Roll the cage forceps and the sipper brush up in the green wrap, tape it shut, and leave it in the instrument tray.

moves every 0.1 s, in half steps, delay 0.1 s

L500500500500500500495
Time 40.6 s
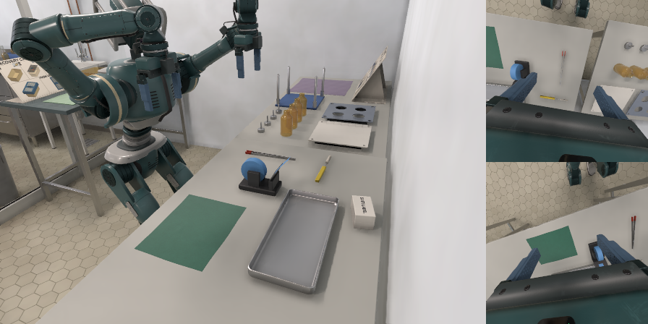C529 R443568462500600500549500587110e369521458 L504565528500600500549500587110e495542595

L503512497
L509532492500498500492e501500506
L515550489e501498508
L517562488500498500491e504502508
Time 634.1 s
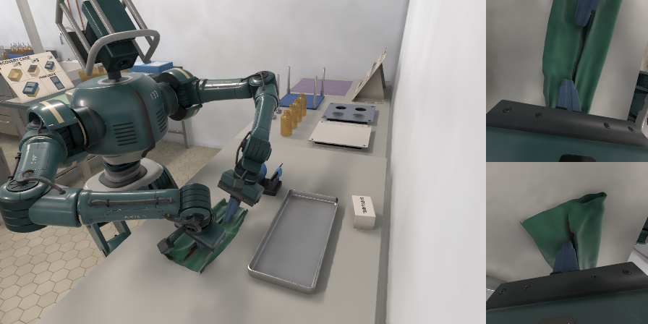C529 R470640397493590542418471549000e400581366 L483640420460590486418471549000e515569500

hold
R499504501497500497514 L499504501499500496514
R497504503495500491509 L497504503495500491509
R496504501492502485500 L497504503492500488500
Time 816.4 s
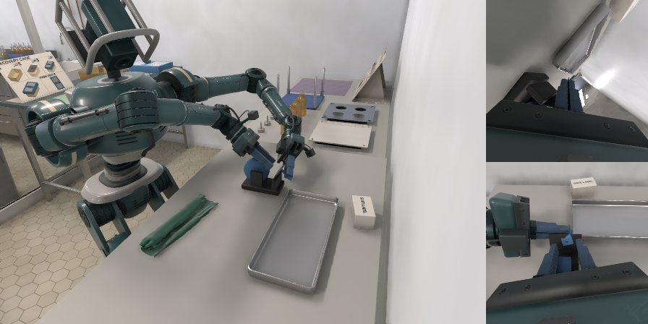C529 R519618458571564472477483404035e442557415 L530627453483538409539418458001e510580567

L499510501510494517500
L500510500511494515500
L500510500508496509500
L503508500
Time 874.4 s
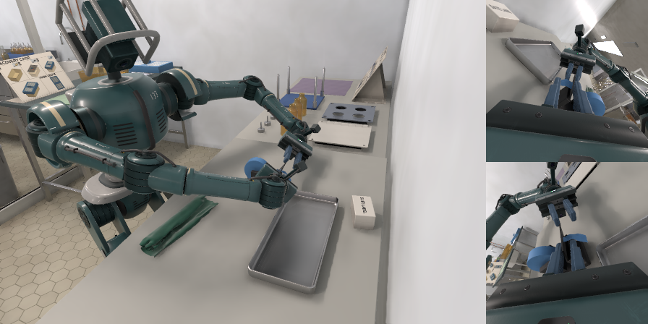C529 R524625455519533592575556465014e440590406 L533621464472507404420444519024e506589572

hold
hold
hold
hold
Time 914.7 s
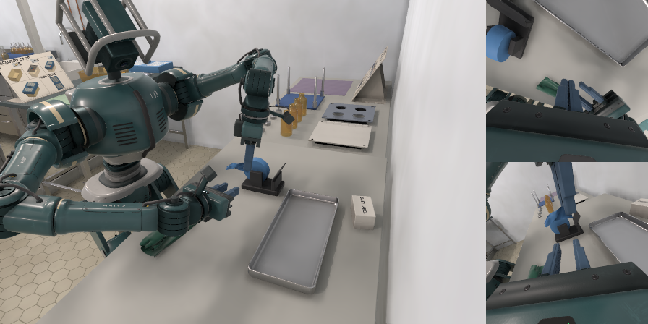C529 R487612417549526583585507448024e387582363 L499603424484598491488489401001e512553503

R471498480496504487500 L479502459490520495500
R477498483496502490500 L482500465492518497500
R486500491 L491500481e495496488
R497500497500500500500 L499502496497502500500e497494500
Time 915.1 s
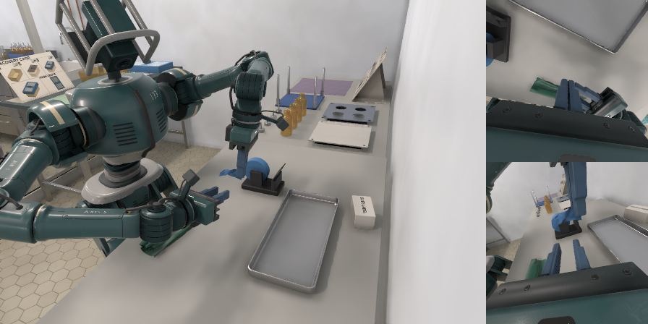C529 R483611414552524582584499446024e381583362 L495603417485598488476485404001e510553498

Re500494500
L500500500
hold
hold
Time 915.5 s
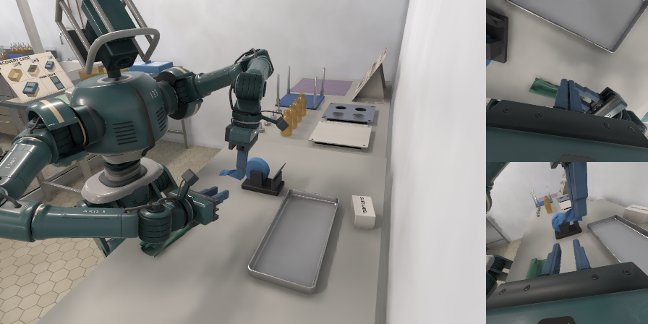C529 R483611414552524582584500446024e381583362 L495603417485598487477484404001e511552499

hold
hold
hold
hold
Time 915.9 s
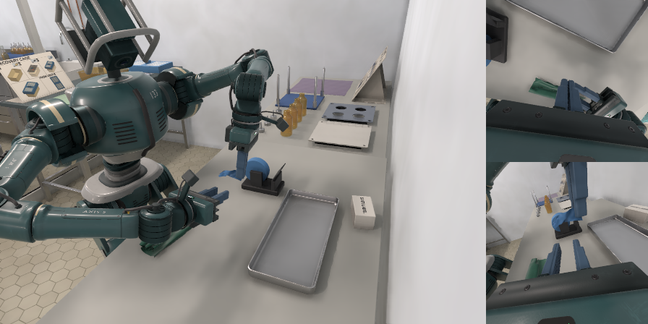C529 R483611414552524582584500446024e381583362 L495603417485598487477484404001e510552499

hold
L503500492501494501500
L509500483501486501500
R500500500 L512502478504482502500
L514502477504482502500
L514502477501482501500
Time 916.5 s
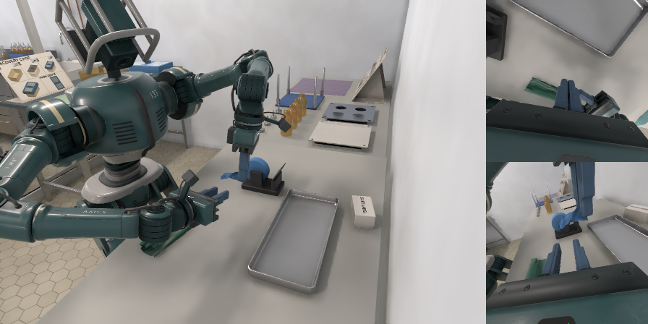C529 R483611414552524582584500446024e381583362 L497603414485598488486486402001e509552495

L514504477501482501500
L512504478501482501500
L511502479503484503500
L508500488501490501500
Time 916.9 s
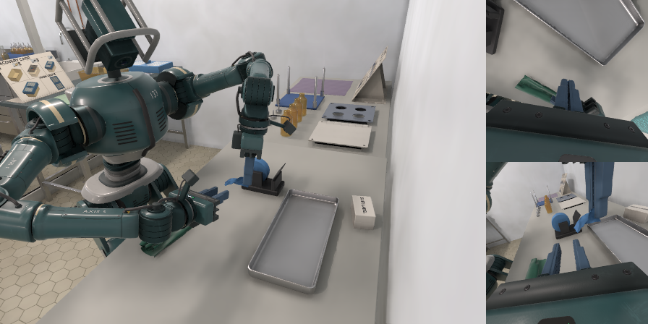C529 R483611414552524582584500446024e381583362 L500604409485598487500487401001e507553490

hold
L500500500
hold
hold
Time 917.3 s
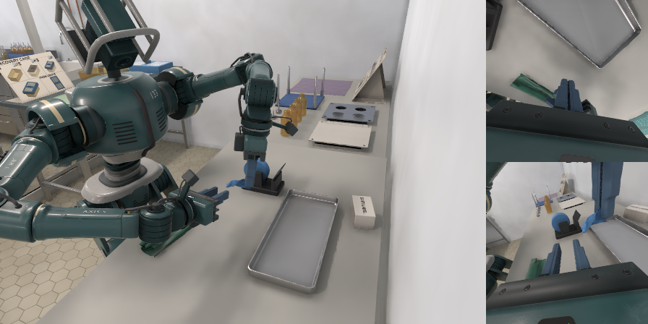C529 R483611414552524582584500446024e381583362 L501604408485598487502488401001e507553490

hold
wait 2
R496498493501498499500 L497498503495494507500
R489496485504496496500 L493496507492488515500
R488494481504496496500 L491496508491486519500
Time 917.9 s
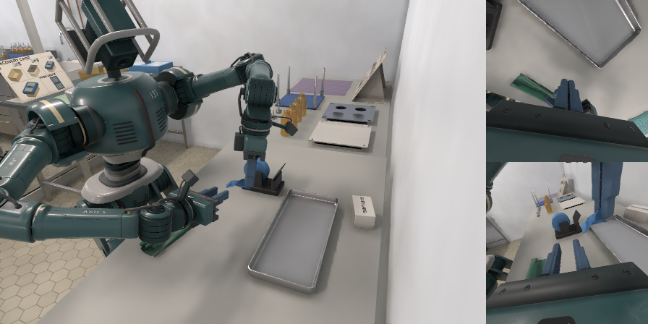C529 R482611413552523582585500447024e380583362 L500603408483597485505486401001e508554492

R487492482506496497500 L490496507489486521500
R488492484506496497500 L487496506489486521500
R490494483506496497504 L487496506489486518500
R490494483504496496500 L488496505489486518500
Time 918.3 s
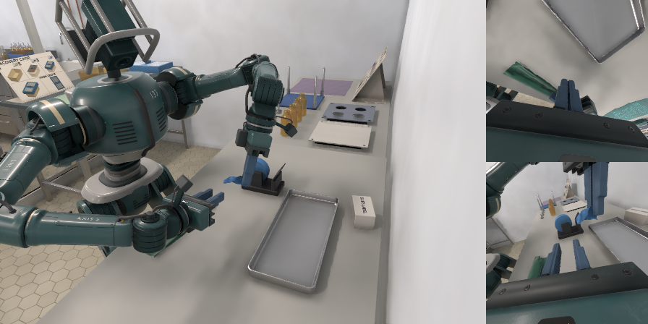C529 R480609409549519585586500450028e379585361 L498602410470592474519479404001e512557499

R488496481506496497497 L490496507491486519500
R488496484506496497500 L490496507491486519500
R488494484504496499500 L490494507489486521500
R490492483503496497500 L490494507488486519500
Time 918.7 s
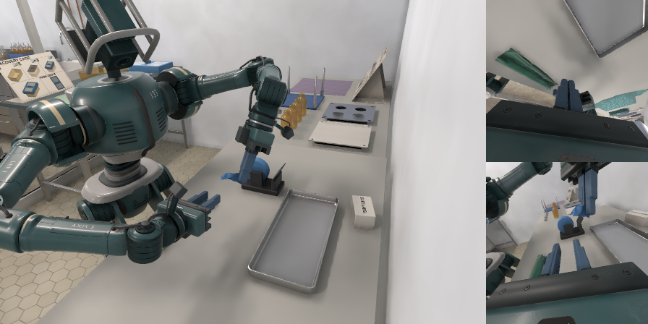C529 R477609406548515587588500452025e377586361 L495602411462586466530476408001e516560506

R490494483504496496500 L490494507489486518500
R490496483506496497500 L491494505491486519500
R488496484506496497500 L491496505491486519500
R492492488 L486500502489486521500
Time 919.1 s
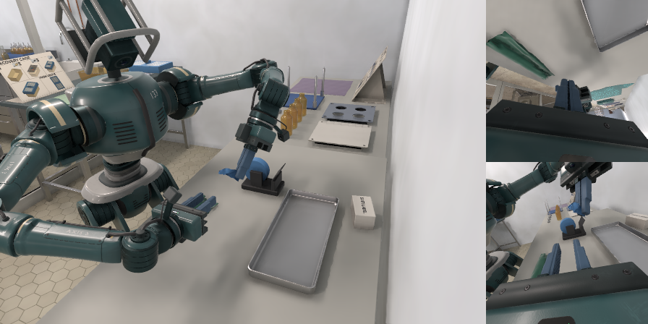C529 R475607402545511588589500454025e377587362 L494601412455577455542474413001e518564513

R495488494 L480500499488484522500
R496484498 L480500496488484522500
R497484500 L480500496488484522500
R497484497 L478502496488484522500
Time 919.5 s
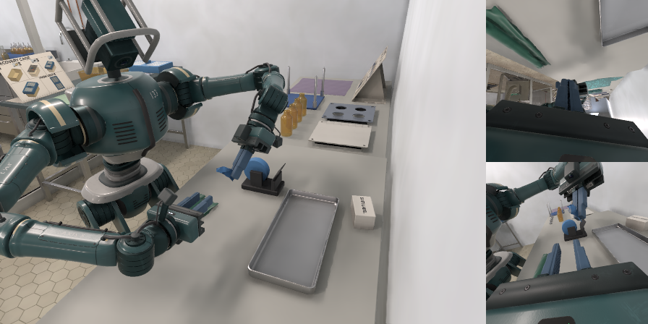C529 R474605401545510589589500455025e376586361 L490601412450566444556475421001e520569519

R496486496 L480502496488484522500
R494486497 L480502496488484522500
R496484498e496486498 L480500496488484522500
R496484498 L480498496488484522500
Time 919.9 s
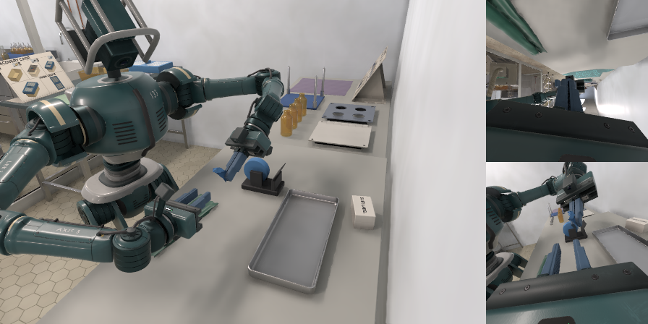C529 R473602400545510589589500455025e375584361 L485601411448552433568478430001e521574524

R496486498 L480498496488484522500
R496486498 L480500496488484522500
R496486498 L480502496488484522500
R494486497 L483500496488484522500
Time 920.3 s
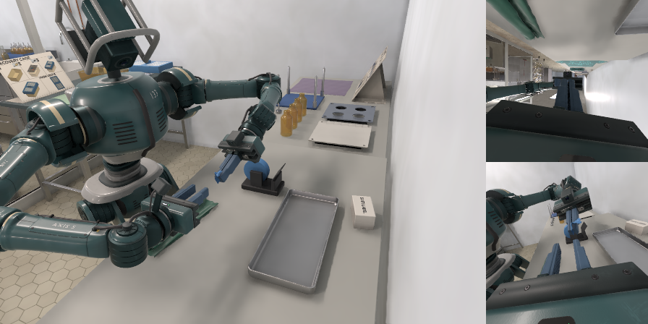C529 R472599400545510589589500455025e374583361 L481601410449537422579484441001e521579528

R496488496 L485498498488484522500
R497486497 L483500499488484522500
R497484497 L483500499488484522500
R496484498 L483500499488484522500
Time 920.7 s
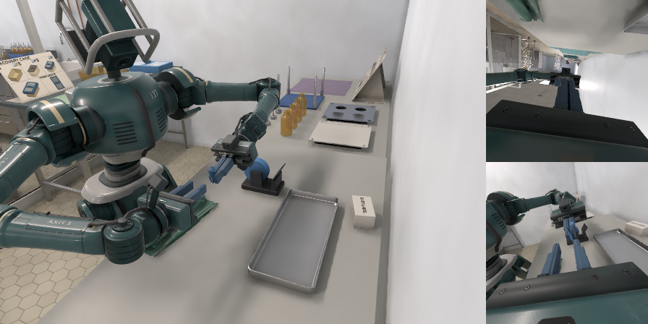C529 R471596399545510589589500455025e373582361 L478601410454523414587492452001e521584530

R496486498 L485500498489484521500
L490502498494490514500
R500496500
hold
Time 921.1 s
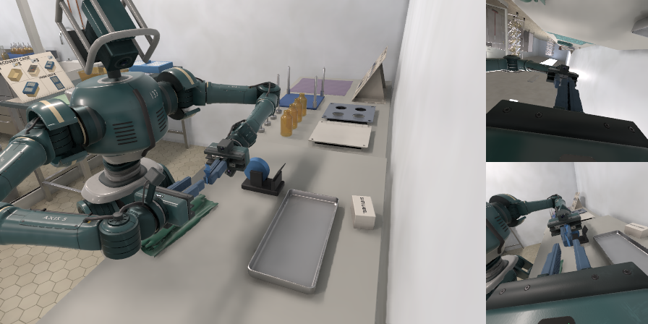C529 R471594399545510589589500455025e372581361 L475601409460512409591500460001e520587531

hold
hold
hold
L499500499
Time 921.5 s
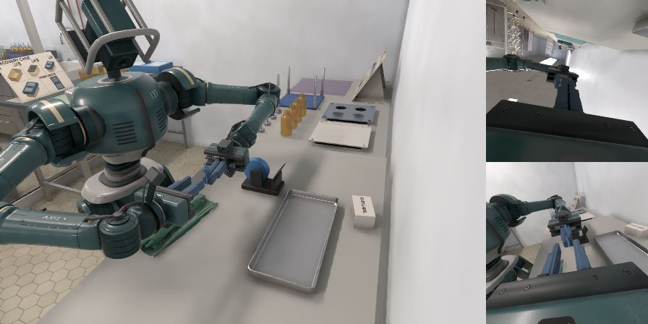C529 R471593399545510589589500455025e372581361 L475601409460512409591500459001e520587531

hold
hold
hold
hold
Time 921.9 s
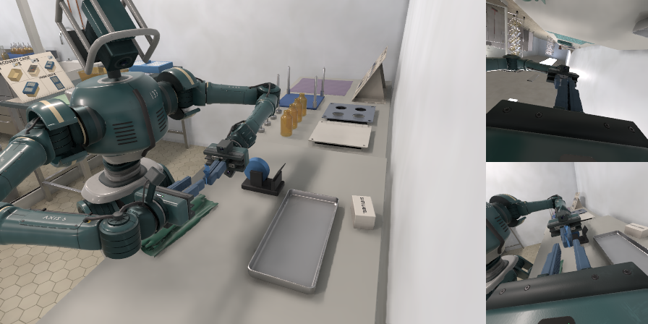C529 R471593399545510589589500455025e372581361 L475601409460512409591500459001e520587530

hold
hold
hold
hold
